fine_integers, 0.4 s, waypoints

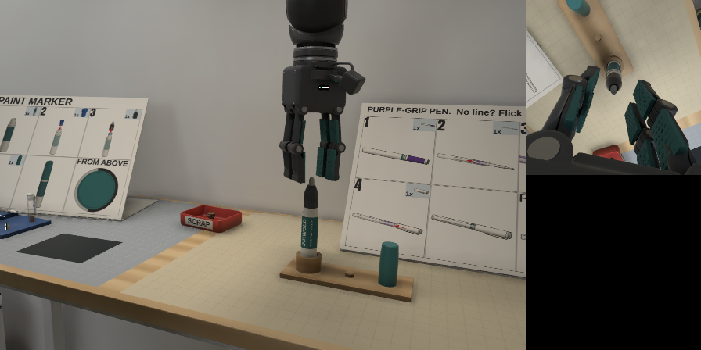R 700 3 169, 0 0 -100, -97 26 -1, 43. Camera 272 -453 269, 59 79 -18, 81 -59 2
69999,260,16861,-19099,24923,-84,4290

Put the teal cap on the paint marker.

70130,-11,17836,-19321,24769,-63,4290
